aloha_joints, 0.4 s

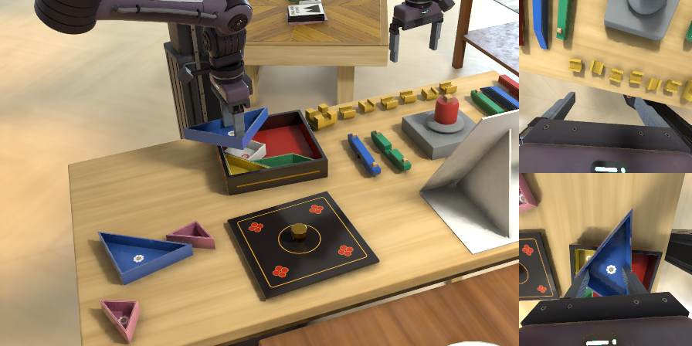R joints 76 27 -112 121 -72 -25 97, 273 -75 891, 0 0 -100, -100 7 0, 61. L joints 83 114 -118 123 -58 -16 94, 204 449 904, 0 0 -100, 0 -100 0, 110. Torso joints 831. Base. Camera 1267 -450 1557, -74 32 -60, 44 90 -7
[1.443, 1.993, -2.065, 2.151, -1.015, -0.274, 1.638, 1.00, 1.329, 0.465, -1.956, 2.116, -1.251, -0.439, 1.689, 0.56, 0.831, 0.000, 0.000, 0.000]

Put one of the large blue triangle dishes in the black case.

[1.444, 1.994, -2.063, 2.157, -1.019, -0.277, 1.642, 1.00, 1.345, 0.094, -2.034, 2.030, -1.224, -0.411, 2.122, 0.59, 0.830, 0.000, 0.000, 0.000]
